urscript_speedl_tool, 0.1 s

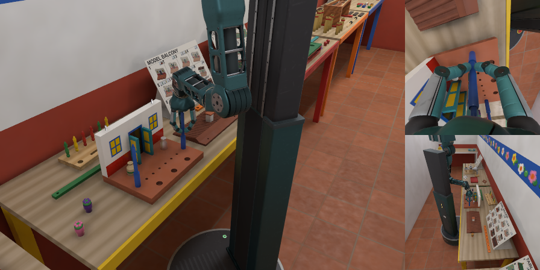R -74 653 1103, 0 100 -1, 21 -1 -98, 8, tips 0 -12 152, 11 6 152, -11 7 152. Base. Camera 774, 0 53 85, 100 0 0

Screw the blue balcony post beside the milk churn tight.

speedl(in_tool([0.000, 0.000, 0.000, -0.01, -0.02, 1.23]), a=5)
rq_move(255)
set_thumb([0.000, 0.000, 0.000])
set_index([0.000, 0.000, 0.000])
set_middle([0.000, 0.000, 0.000])
set_base([0.000, 0.000, 0.00])
